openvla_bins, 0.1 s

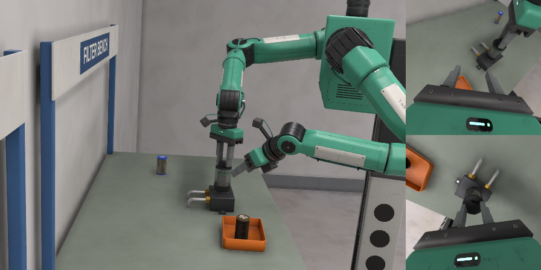R 71 90 1684, -7 97 25, -69 -23 68, 33. L 120 107 1511, -59 47 66, 68 -14 72, 62. Camera 1468, 7 -97 -24

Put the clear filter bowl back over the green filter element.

128 128 128 126 156 135 0 128 128 128 128 128 128 143
